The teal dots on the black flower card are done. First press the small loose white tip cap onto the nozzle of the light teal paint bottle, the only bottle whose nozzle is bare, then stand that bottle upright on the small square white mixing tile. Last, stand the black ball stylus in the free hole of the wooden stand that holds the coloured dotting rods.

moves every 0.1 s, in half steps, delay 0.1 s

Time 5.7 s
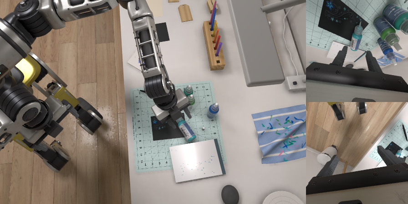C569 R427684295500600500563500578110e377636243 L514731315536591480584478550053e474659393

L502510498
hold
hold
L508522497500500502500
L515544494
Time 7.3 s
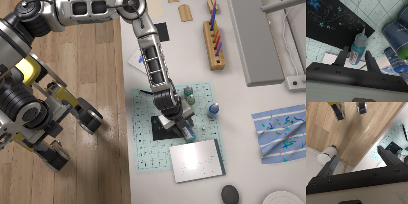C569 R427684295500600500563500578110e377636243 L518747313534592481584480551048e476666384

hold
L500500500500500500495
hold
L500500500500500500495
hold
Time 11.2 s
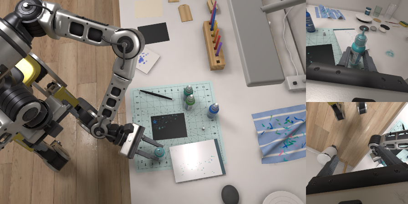C569 R427684295500600500563500578110e377636243 L495735288588534467465500406034e473674358

L500510500
L500518498
L500520498500500498500
L498516500
L498508500
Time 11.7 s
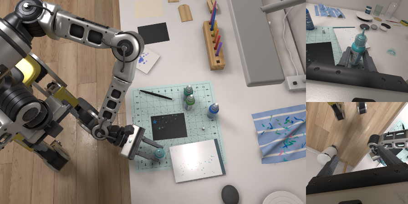C569 R427684295500600500563500578110e377636243 L495739288588534467465500406034e472677357

hold
hold
L500504500500500502522
hold
hold
hold
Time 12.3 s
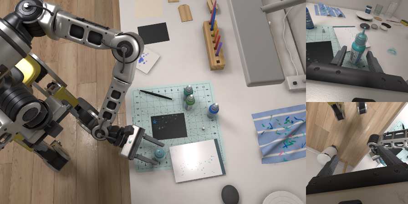C569 R427684295500600500563500578110e377636243 L495739288588534467465500406056e472677357

L491488505
L476470513
L474450531
L485436555499496504500
L515442570503492510500
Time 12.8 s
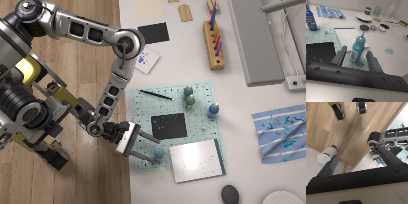C569 R427684295500600500563500578110e377636243 L491732293588534467465500406056e474671363

L553462577504488517500e512452596
L583484573503484523495e504460593
L599498563505482527500
L603510549504480529495
L604520538504476531500
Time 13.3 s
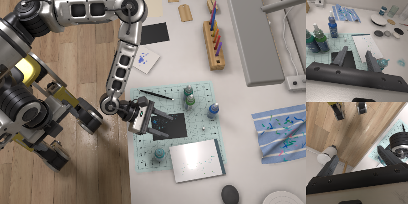C569 R427684295500600500563500578110e377636243 L509725311583552480478498402046e476662385

L596526524506476529495
L576532508505478527500
L553538497503484521495
L536540490502490512500
L519534494503496506495
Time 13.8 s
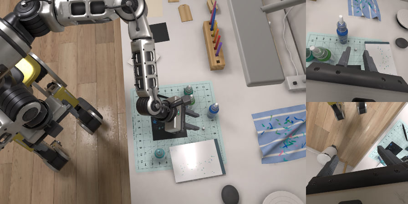C569 R427684295500600500563500578110e377636243 L530734314571570497497499400036e476665378

L506518497
hold
hold
L508514501500492498500
L516528502500484498500
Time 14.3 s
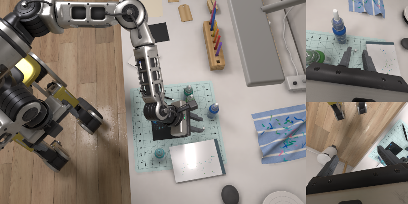C569 R427684295500600500563500578110e377636243 L531737313570571498498500400031e476666377

L516536500500486498500
L514532500
L512528502500498500500
L510524501500498500500e498506486
L508520499e498504488
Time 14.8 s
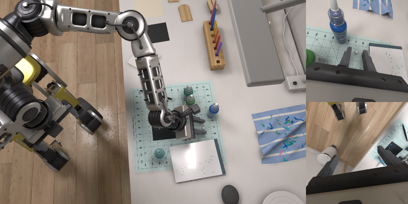C569 R427684295500600500563500578110e377636243 L535746314571571505507500400031e476672370

L506514501
hold
L500502500
hold
L500500500500500500492
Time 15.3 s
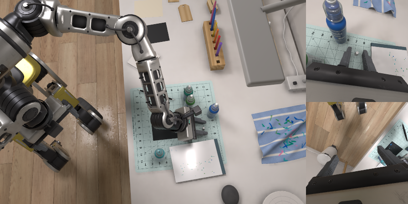C569 R427684295500600500563500578110e377636243 L536748314571571505507500400031e475673369

hold
L500500500500500500492
L500500500500500500492
L500500500500500500492
L500500500500500500494
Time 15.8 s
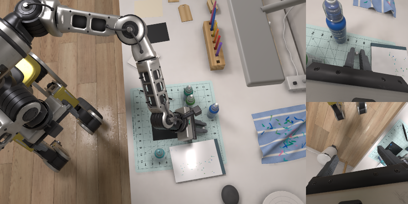C569 R427684295500600500563500578110e377636243 L536748314571571505507500400011e475673369

L500500500500500500496
hold
L500500500500500500496
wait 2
L488476498
L476450497500502500500
L460426495500510502500
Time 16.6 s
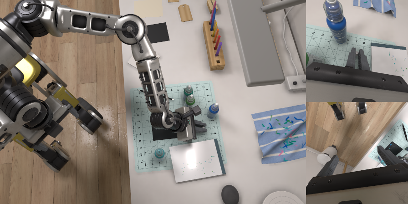C569 R427684295500600500563500578110e377636243 L535745313571570505507500400010e476670371

L444416493499520504500
L433410487499534504500
L426412482501548504500
L424420480502554502500
L426430476500556500500e486466565
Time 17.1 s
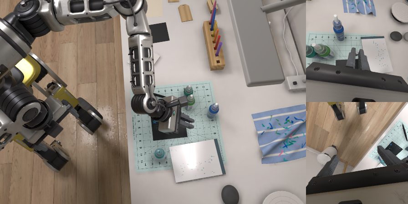C569 R427684295500600500563500578110e377636243 L518723311567572485478500402010e475657388

L435448474498552498500e486474547
L444466469498546498500
L456490464498532498500
L470504466498518498500
L483508478
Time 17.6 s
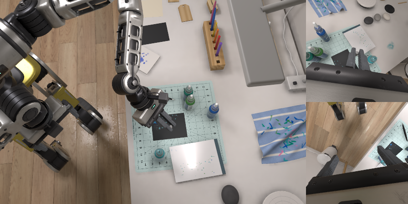C569 R427684295500600500563500578110e377636243 L503713303558571460443500418010e473654394

hold
hold
hold
L495504489
L491506477
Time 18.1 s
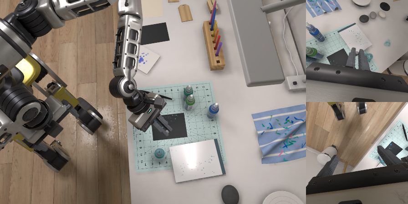C569 R427684295500600500563500578110e377636243 L501714301558570458442500419010e474654392

L486508466
L485508462
L484508464
L484508466
L488508470
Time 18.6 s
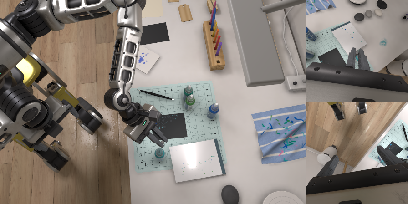C569 R427684295500600500563500578110e377636243 L497716291558570459442500419010e475654382

L489508476
L492510485
L497510492
L499510496
L500512498
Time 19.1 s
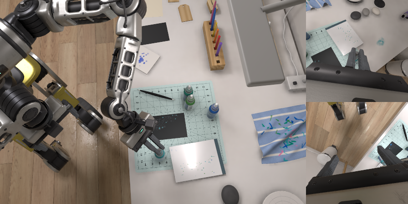C569 R427684295500600500563500578110e377636243 L496718287558570458442500419010e475655377

L500514500
L500514500
L500514500
L500514500
L500514500
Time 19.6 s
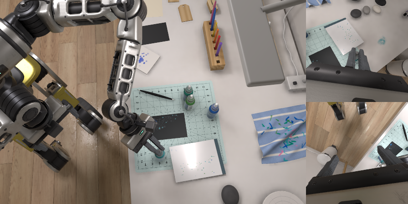C569 R427684295500600500563500578110e377636243 L496722287558570458442500419010e475658376

L500514500
L500516502502500502500
L500518502
L500518502
hold
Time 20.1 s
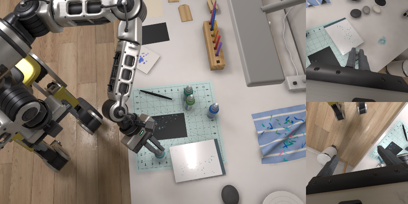C569 R427684295500600500563500578110e377636243 L496723287558569458442500419010e475658376

hold
L500510502
L500502502
L500496500
L500492500
L500490500
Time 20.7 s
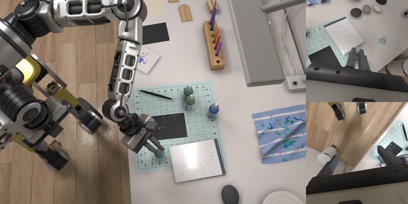C569 R427684295500600500563500578110e377636243 L496722287557571459442500419010e475657377

hold
hold
hold
L500504500500500500504
L500506500
L500506500
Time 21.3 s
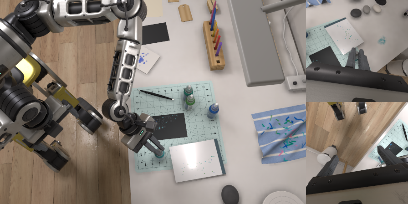C569 R427684295500600500563500578110e377636243 L496722287557571459442500419010e475657377

L500504500
L500504500
L500502500500500500528
hold
hold
